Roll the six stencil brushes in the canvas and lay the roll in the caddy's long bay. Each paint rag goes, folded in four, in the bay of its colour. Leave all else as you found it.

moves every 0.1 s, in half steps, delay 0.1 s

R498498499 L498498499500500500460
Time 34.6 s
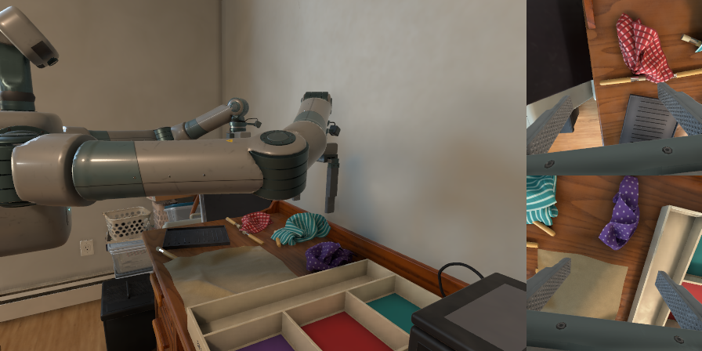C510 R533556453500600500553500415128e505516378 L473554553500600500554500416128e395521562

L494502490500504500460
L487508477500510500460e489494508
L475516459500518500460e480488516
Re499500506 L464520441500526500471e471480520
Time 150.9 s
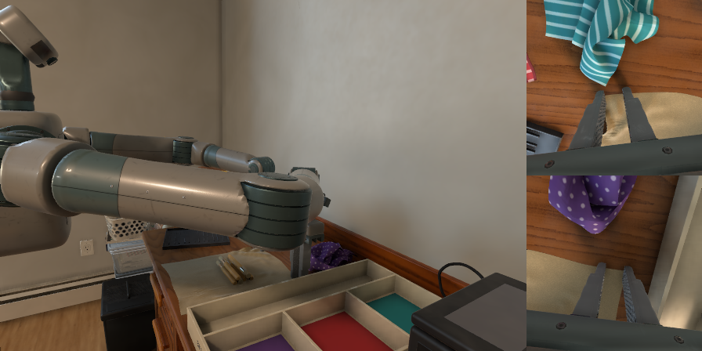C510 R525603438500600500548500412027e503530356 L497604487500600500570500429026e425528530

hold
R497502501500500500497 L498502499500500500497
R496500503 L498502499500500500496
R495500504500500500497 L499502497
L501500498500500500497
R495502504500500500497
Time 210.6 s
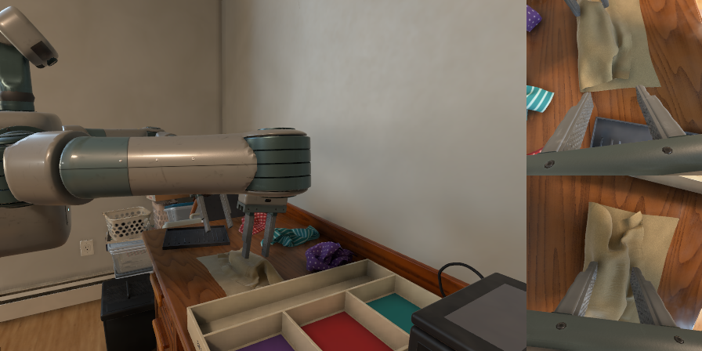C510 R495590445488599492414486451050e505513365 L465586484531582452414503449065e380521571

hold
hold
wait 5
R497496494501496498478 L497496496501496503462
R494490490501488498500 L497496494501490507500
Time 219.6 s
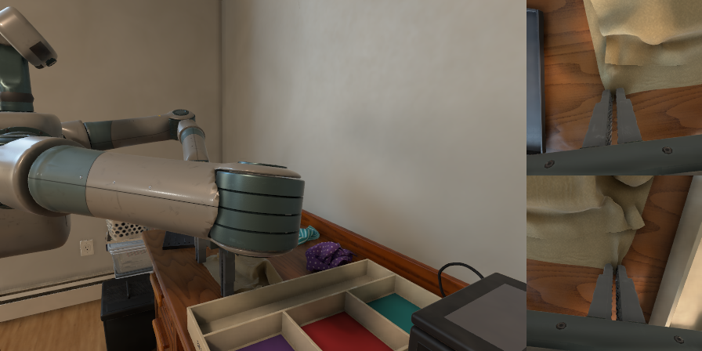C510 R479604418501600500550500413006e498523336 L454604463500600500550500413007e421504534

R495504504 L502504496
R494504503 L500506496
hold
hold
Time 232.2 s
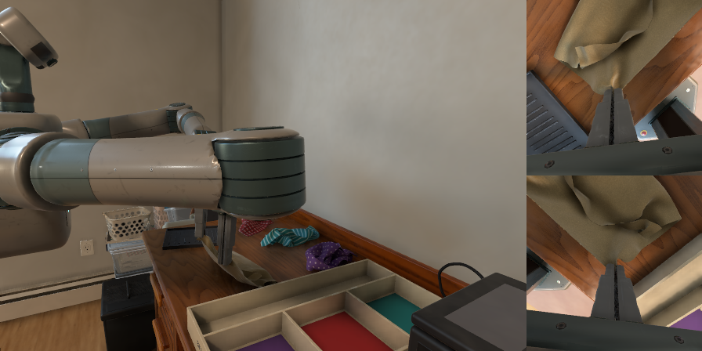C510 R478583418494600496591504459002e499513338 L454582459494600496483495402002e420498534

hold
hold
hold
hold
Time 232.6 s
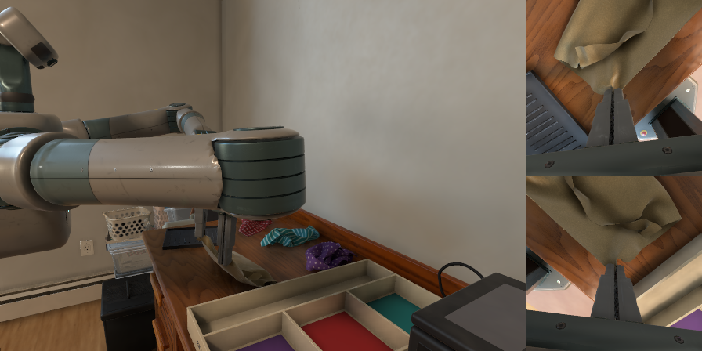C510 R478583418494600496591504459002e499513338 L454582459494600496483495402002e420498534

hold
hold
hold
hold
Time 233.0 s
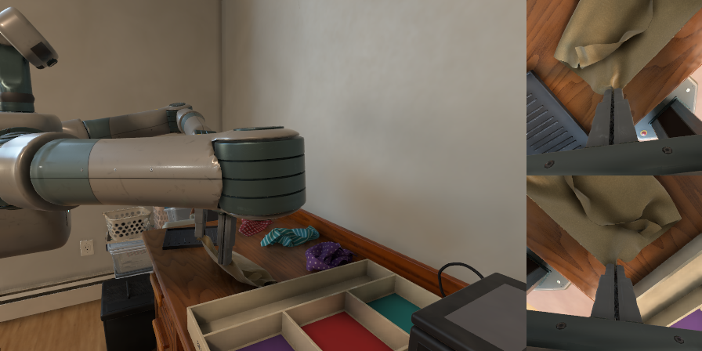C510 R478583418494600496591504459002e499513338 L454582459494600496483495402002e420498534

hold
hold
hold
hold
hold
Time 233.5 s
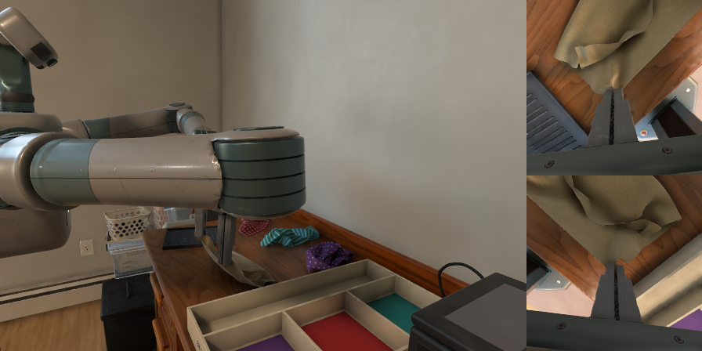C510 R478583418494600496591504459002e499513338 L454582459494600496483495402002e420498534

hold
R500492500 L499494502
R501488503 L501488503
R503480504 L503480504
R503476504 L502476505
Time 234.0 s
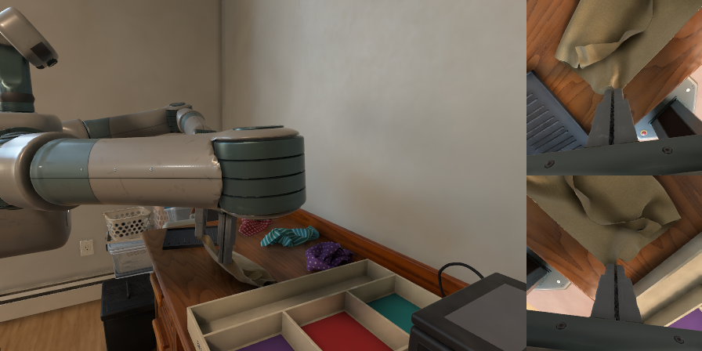C510 R478581418494600496591504459002e499512338 L455581459494600496483495402002e419497535

R503474504 L504474505
R503474504 L504474505
R504474505 L504474505
R504472505 L504474505
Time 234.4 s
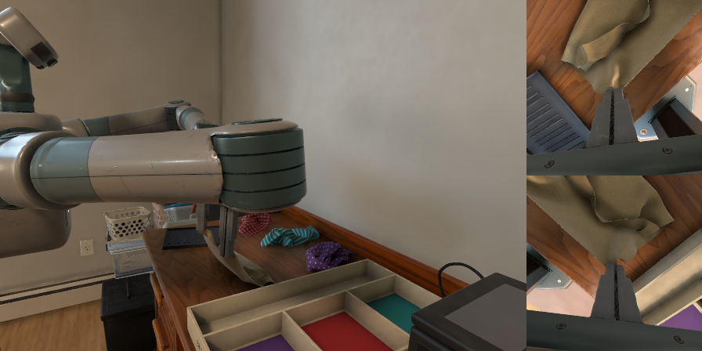C510 R479578419494600496591504459002e499510338 L456577460494600496483495402002e419495535

R503476504 L503478504
R504482502 L501484503
R500490500 L499490502
hold
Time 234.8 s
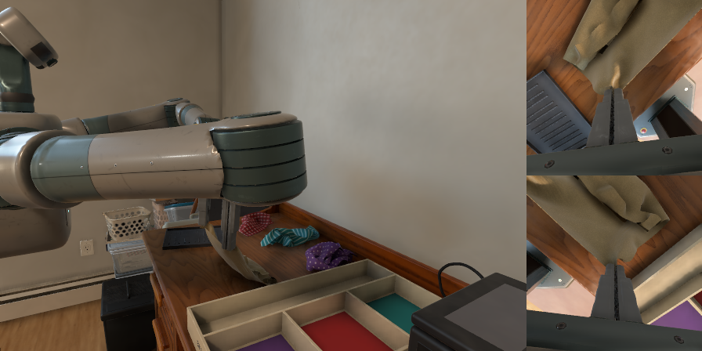C510 R480573420494600496591504459002e499509339 L457574460494600496483495402002e418493535

hold
R497498501
hold
hold
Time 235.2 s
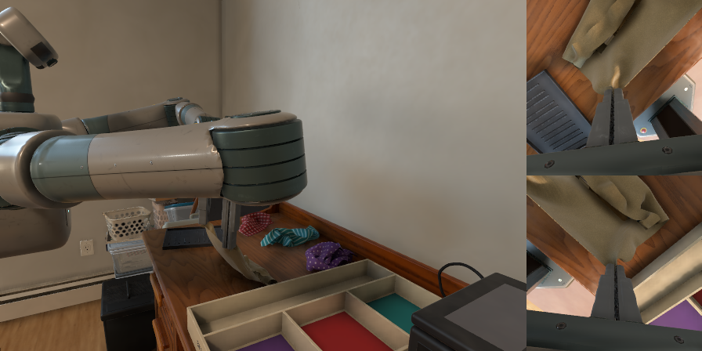C510 R480573419494600496591504459002e499508339 L457573460494600496483495402002e418493535

R499496502 L497496501
R499492502 L500492500
R501486503 L502488501
R503482504 L503484504e499490497
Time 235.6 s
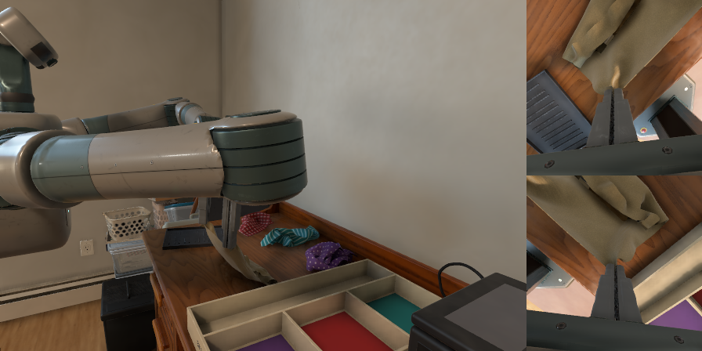C510 R480572420494600496591504459002e499508339 L457572460494600496483495402002e418493535

R505478503 L503482504e498490499
R505476503 L504478505e496486498
R505476503 L504478505
R505476503 L504476505
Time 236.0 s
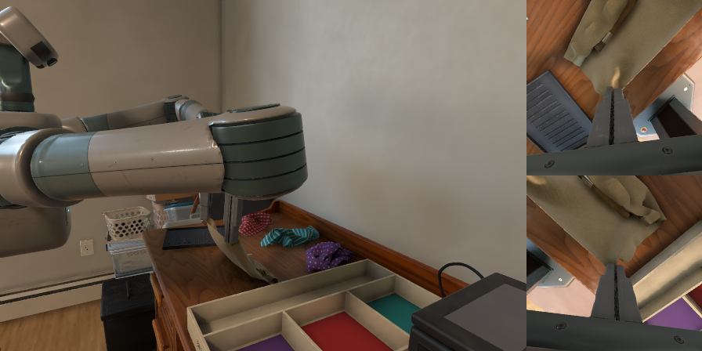C510 R481569420494600496591504459002e499506339 L458570461494600496483495402002e417491534

R506476506 L504476505
R504478505 L506476506
R504478505 L506476506
R504478505e500486504 L504476505
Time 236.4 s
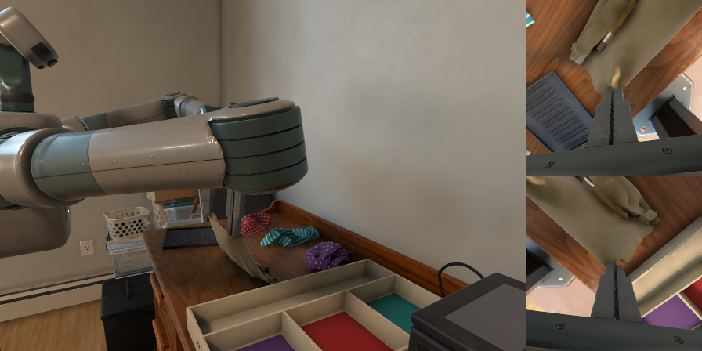C510 R483565421494600496591504459002e498505340 L460566462494600496483495402002e417488534

R504478505 L504476505
R502480505 L503480504
R502486505 L503484504
R501488503 L501490503
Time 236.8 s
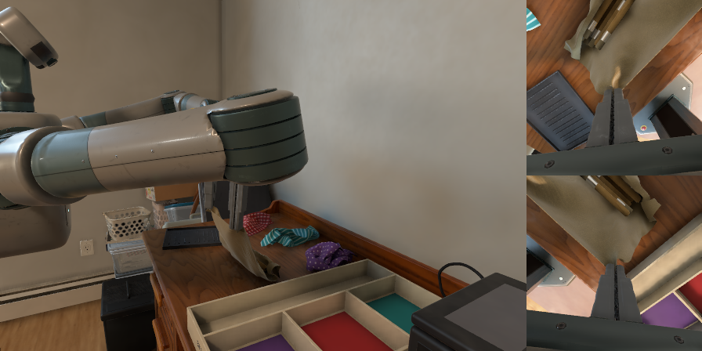C510 R484562422494600496591504459002e498502341 L461562462494600496483495402002e416487534

L499494502
L497496501
R497498501
hold
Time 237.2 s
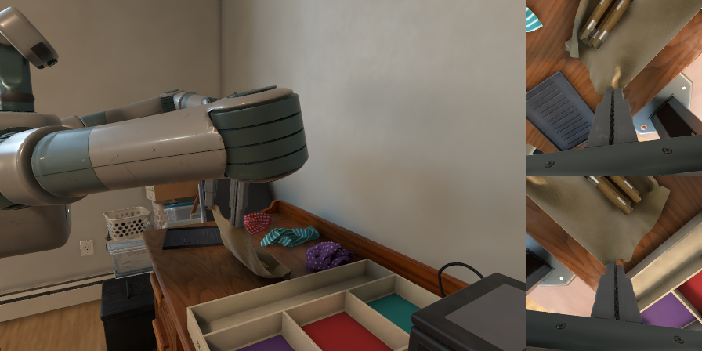C510 R485560422494600496591504459002e498502341 L461560463494600496483495402002e416486534

hold
hold
hold
R489504494498502499500 L487504495499496502500
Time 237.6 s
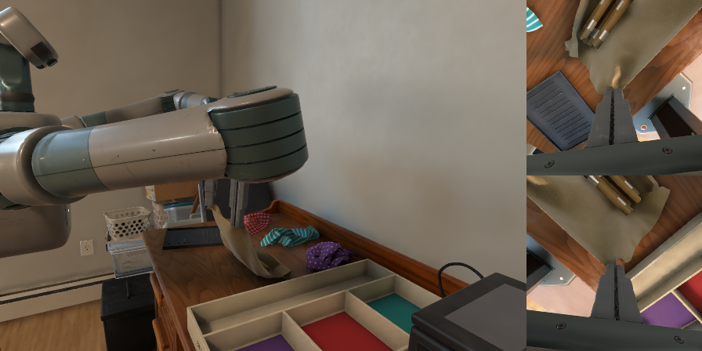C510 R485560422494600496591504459002e498502341 L461560463494600496483495402002e416486534

R479510488497504501500 L476510489498492504500
R465520481496508503500 L464520483497486505500
R456528476495510504500 L456528476498482508500
R449536472494512506500 L449538472498480508500
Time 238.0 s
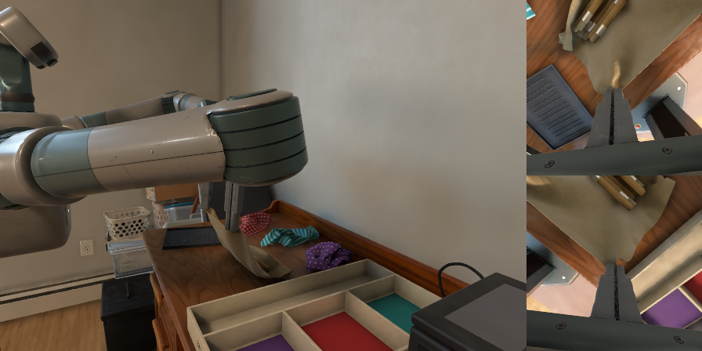C510 R481563420493600495589504456002e498503340 L457563460492600495489494401002e416487534

R447544471493514508500e499518490 L447544471497478510500
R449550472491520509500e500520491 L449550472496474511500
R452554476491526509500e501524494 L451552473498472512500
R453558477489528508500e504532497 L453558474498472512500
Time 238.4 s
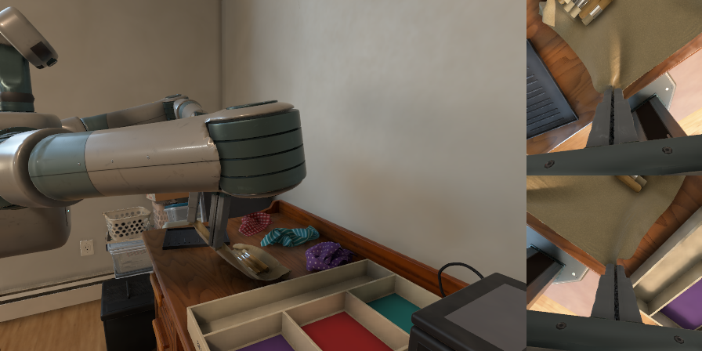C510 R471573414487599491583506444002e498507338 L447573454485599491507492401002e418492534

R455562478490528506500e503530495 L454562475498472512500
R459564480490528506500 L460564478498472512500e512538500
R462564482491528504500 L462566482500472512500e513532493
R467564484492528502500 L467566484502472508500e513532493
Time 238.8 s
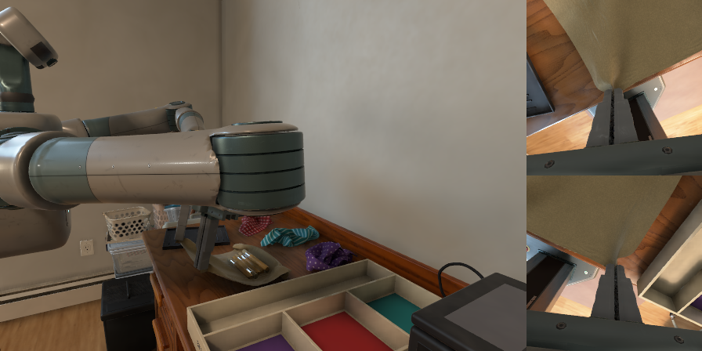C510 R464583410482598488573505431002e498511337 L441583451480597488523492403002e420497534

R469564485494528499500 L470568484504472505500e514534492
R475560487495524497500 L474562488504476502500e512532491
R479554488496520495500 L480554491504478502500
R484544491497516496500 L484544496504484502500
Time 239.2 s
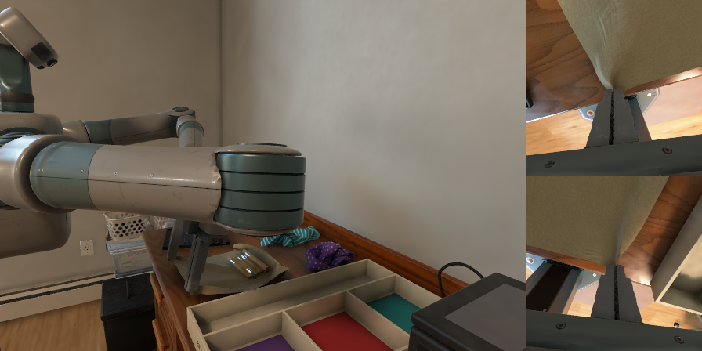C510 R459595408480597487560501420002e499517337 L436595448479597487539496408002e422502532

R489532496498512499500 L489532496502488501500
R493516496 L494518499
R496506498500504500500 L496506500
hold
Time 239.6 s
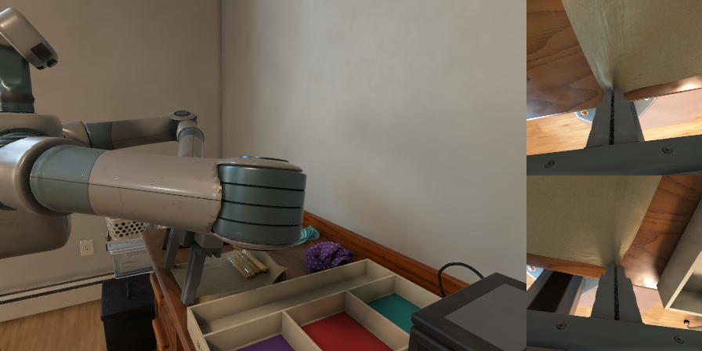C510 R458601407480597487554500416002e499522336 L434601447479597487545497411002e423505531

hold
R497498501
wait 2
R497498501498500499520 L497498501500500500520
hold
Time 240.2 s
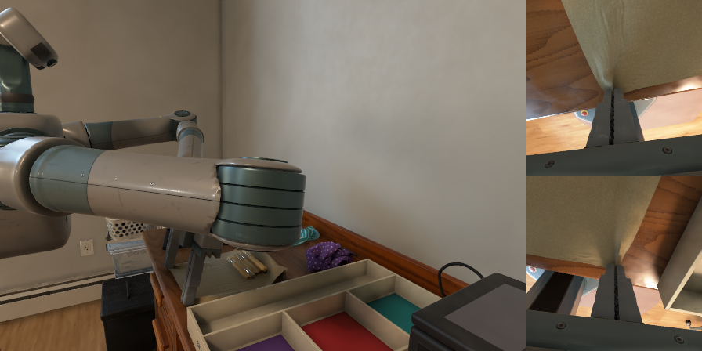C510 R458601407480597487554500416002e498522336 L434601447479597486545497411002e423505531

hold
hold
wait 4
R496486498 L496488498
R493472496 L495474497
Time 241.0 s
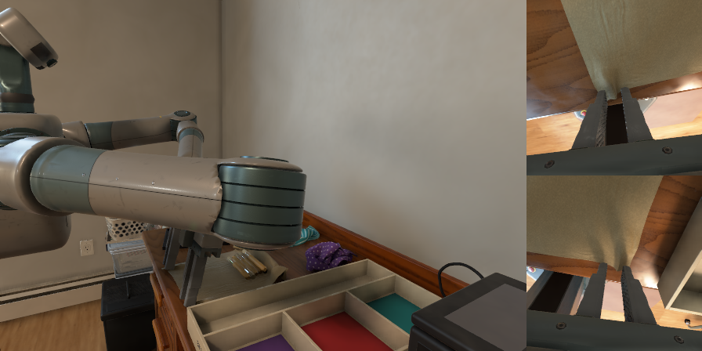C510 R458601407480597486554499416022e499521337 L434601447479597486545497411022e423505531

R492458498 L495462497
R494454499501500498500 L494456499
R499458502502500496500 L496458503504498497500
R504466505503502495500 L502464505505498496500
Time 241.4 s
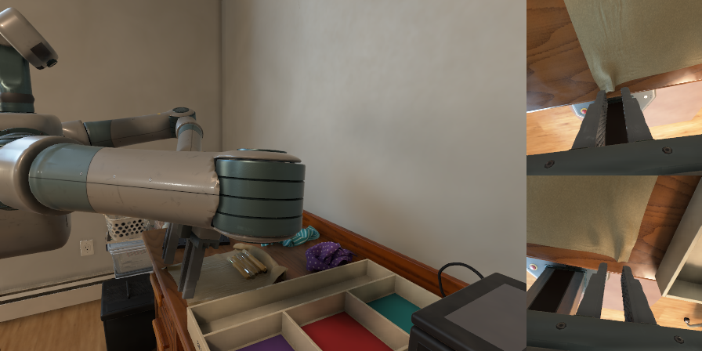C510 R457594406481597487554499416022e498517336 L434594447479597487545497411022e422500532

R512472507504502493500 L509470509506498494500
R521474512505502491500 L515476515504498493500
R532478517505502491500e498480499 L522478521505498491500
R539478524505502491500 L529478527505498491500
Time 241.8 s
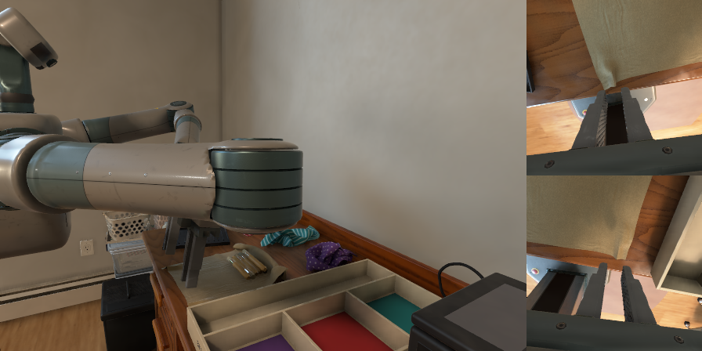C510 R459589407484598489553499415022e498515335 L435589448483598489546498411022e421496531

R546480528505502491500 L537478532505498491500
R553482532505502491500 L543480537507498492500
R564484537505502491500 L548484545507498492500e488482509
R573484542505502491500 L554486550507498492500
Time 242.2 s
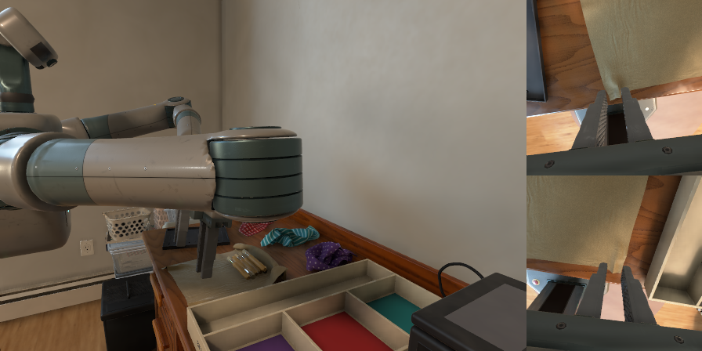C510 R469585413490599493552499414022e498512336 L443585455488599493548499412022e418492534

R581488544505502491500 L561488556505498491500
R588492548505500491500e508494523 L568490560505498491500
R599494552505500491500 L576490565505498491500
R607494554505502491500 L582492568507498492500
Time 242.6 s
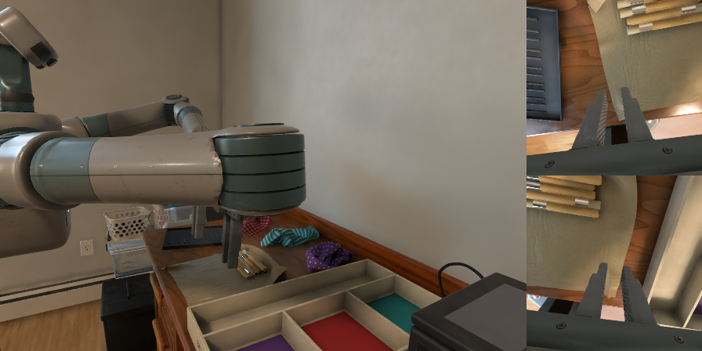C510 R483584420494600496551500414022e499511339 L453584464493600495548499413022e416491536

R605494553505502491500 L580494567507498492500e500506504
R596496550505502491500 L574498561505498491500e502504501
R577496542 L561500552504498493500e502506501
R557496533504502493500 L544500540503498495500e504514502
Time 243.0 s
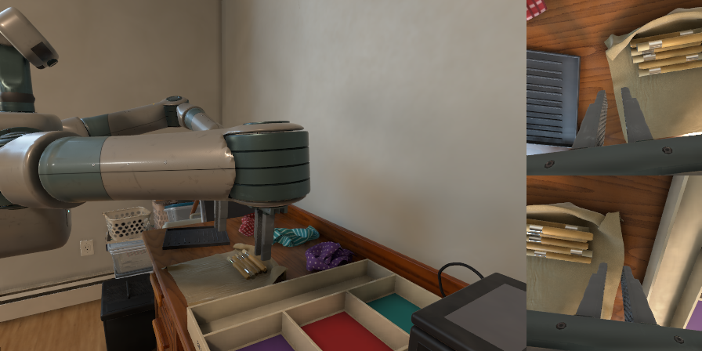C510 R504583431498600499550500413022e502511348 L470583477497600498550500413022e415492538

R532496520 L523500524e502508501
R514498508502500496500 Le503506499
hold
R497498501
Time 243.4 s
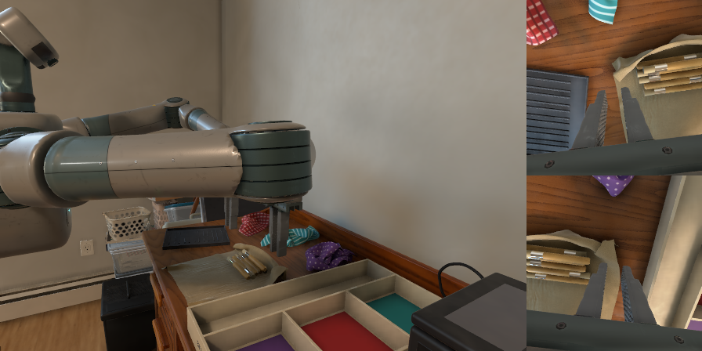C510 R510583434500600500550500413022e502511349 L474583481499600499550500414022e416493538

hold
hold
L504500502501494498508
L510502503501488498500
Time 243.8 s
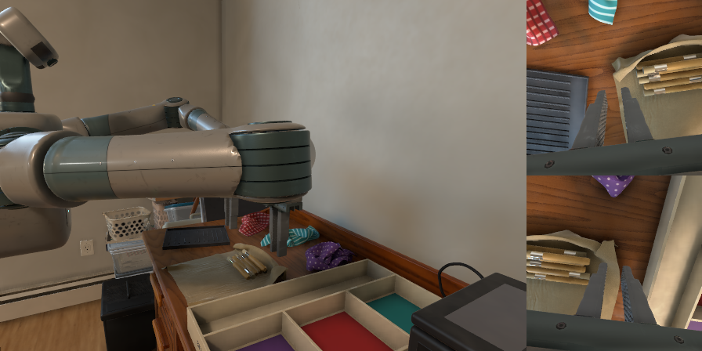C510 R510583434500600500550500413022e502511349 L474583481499600500550500414022e416493538

L520506504500478500500
L527512505500470500500
L531518506500462500500
L532522504501460498500
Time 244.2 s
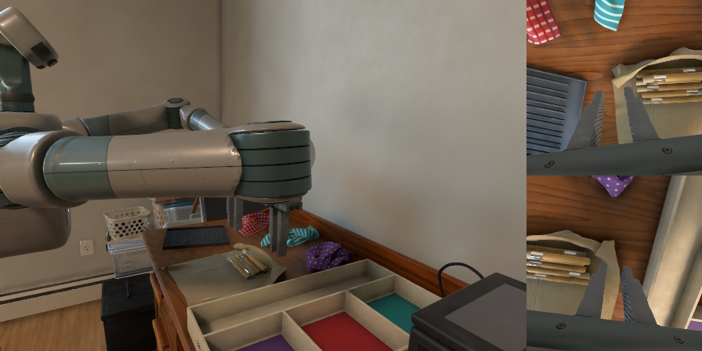C510 R510583434500600500550500413022e502511349 L479585482499600500563500422030e418495535

L529526505501458498500
L525528505501458498500
L518530505500456500500e512514486
L511532504498458499500
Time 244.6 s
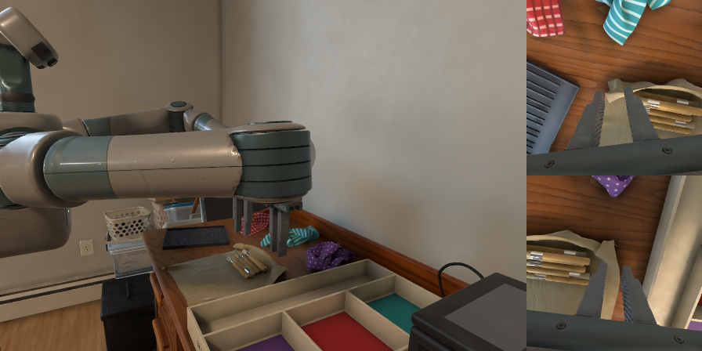C510 R510583434500600500550500413022e502511349 L484590482499600500581501442030e421498533

L506534501499468497500
L501538503501480498500
L499540502
L497540501
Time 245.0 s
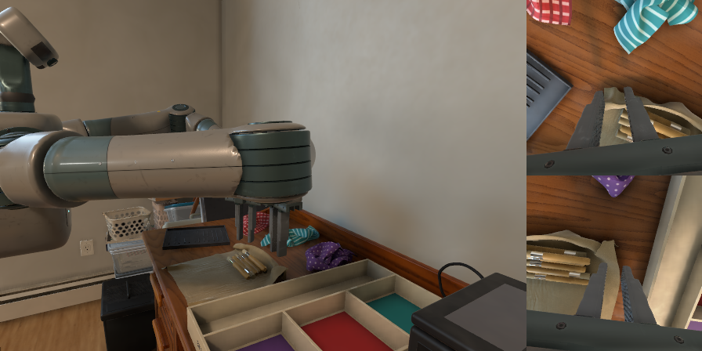C510 R510583434500600500550500413022e502511349 L486597483500600500591500458030e422501532

L497534501
L497524501
L497514501
hold
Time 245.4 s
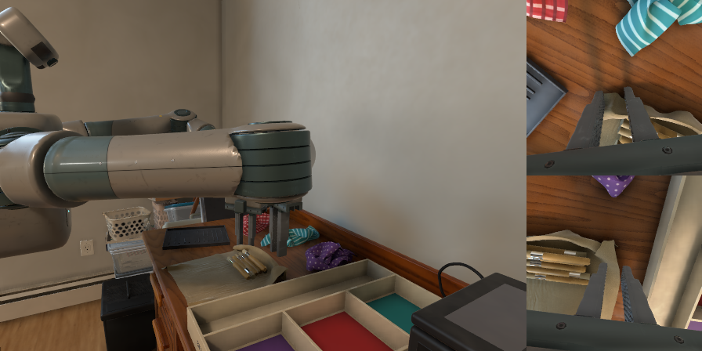C510 R510583434500600500550500413022e502511349 L486603483500600500591500458030e423505532

hold
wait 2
L497500501
L497504501
L497506501
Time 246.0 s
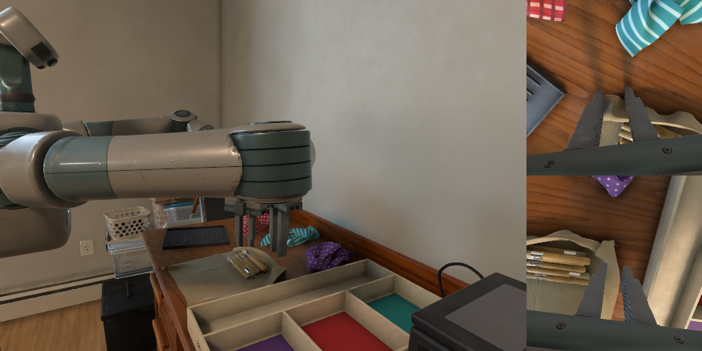C510 R510583434500600500550500413022e502511349 L486603483500600500591500458030e423505532

L497508501
hold
hold
L497506501
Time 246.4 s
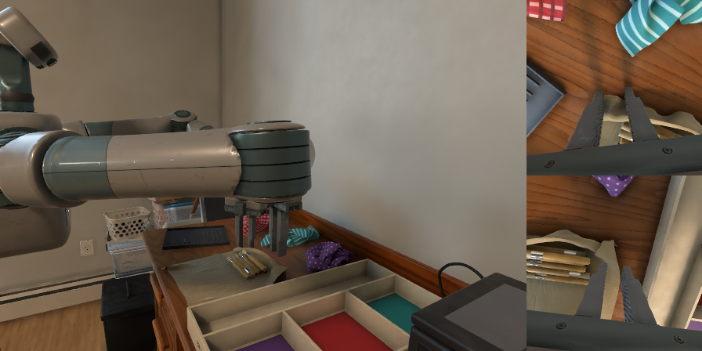C510 R510583434501600500550500413022e502511349 L486604483500600500591500458030e423505532

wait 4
L497506501500500500490
L497506501500500500490
L497506501500500500490
L497506501500500500490
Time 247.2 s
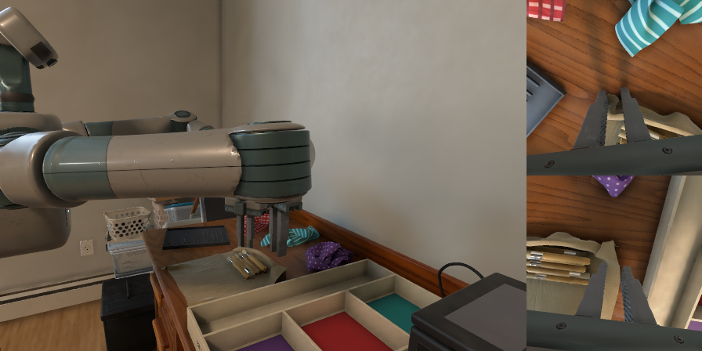C510 R510583434500600500550500413022e502511349 L486604483500600500591500458010e423505532

L497506501500500500495
L497506501500500500495
hold
hold
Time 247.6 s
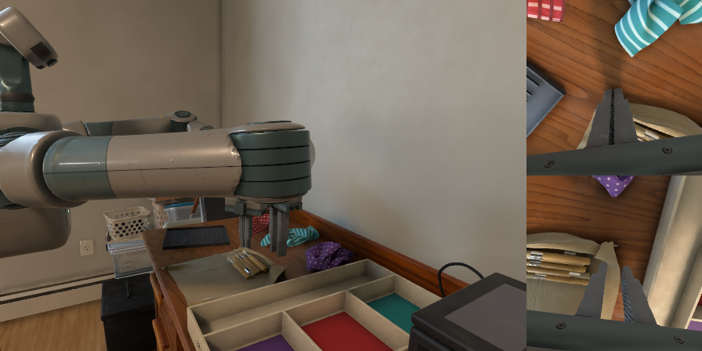C510 R510583434500600500550500413022e502511349 L486604483500600499591500458002e423506532

hold
hold
hold
hold
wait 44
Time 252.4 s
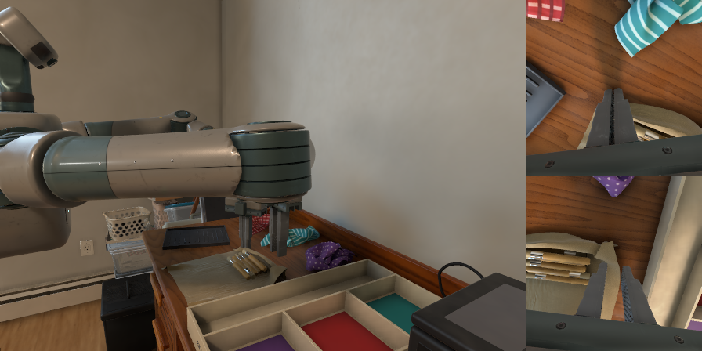C510 R510583434500600500550500413022e502511349 L486604483500600499591500458002e423506532

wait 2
L498496504
L501492507
L504482509503498499500
L507474513
L510470515
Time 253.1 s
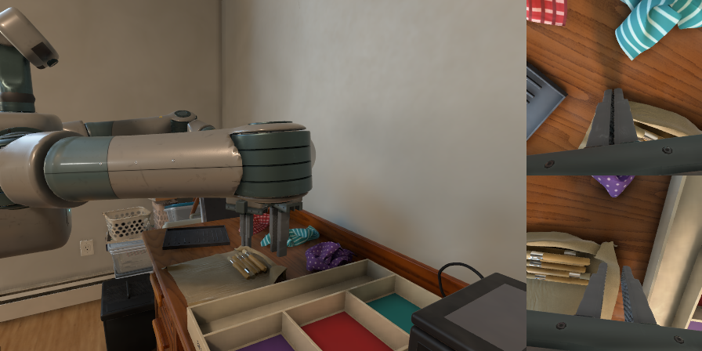C510 R510583434500600500550500413022e502511349 L487602484500600500591500459002e423505532

L513472518
L513480518
L512486516
hold
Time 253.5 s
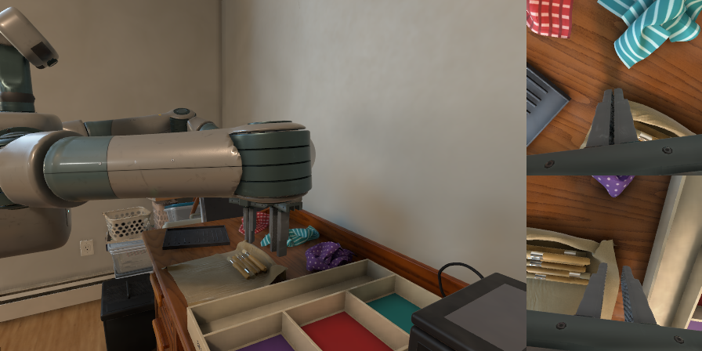C510 R510583434500600500550500413022e502511349 L489597487500600501591500459002e422503532

hold
L497498501
hold
hold
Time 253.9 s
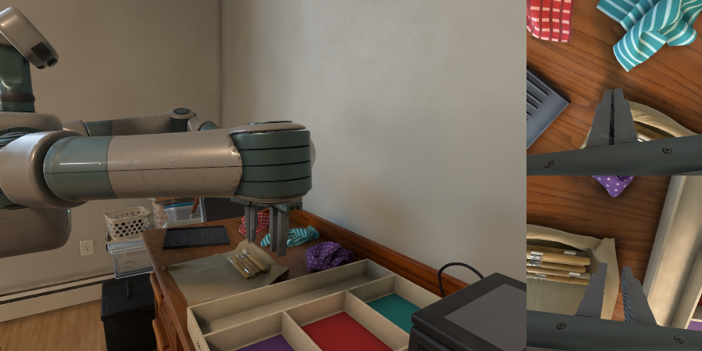C510 R510583434500600500550500413022e502511349 L490597488500600501591500459002e422503532

hold
hold
hold
R502506508500502500514
R507514516500504500500
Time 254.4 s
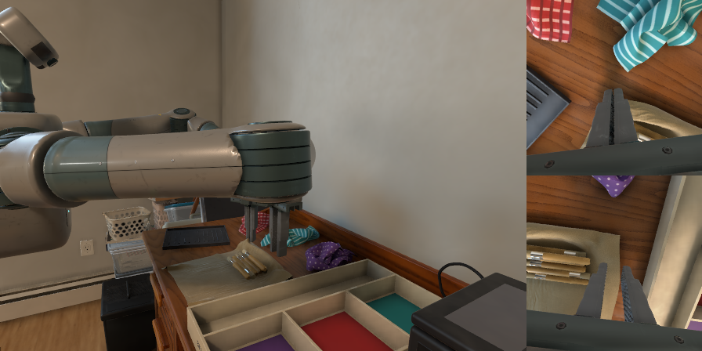C510 R510583434500600500550500413024e502511349 L490597488500600501591500459002e422503532

R513524526500506500500
R517532532500506500500
R516538529500508500500
R514540524501508498500
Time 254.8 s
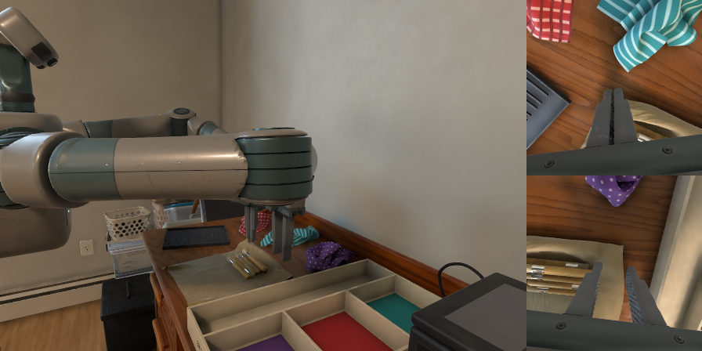C510 R514589439500600500546500411036e503514355 L490597488500600501591500459002e422503532

R511540517501508498500
R509540512501508498500
R505542507
R501542503
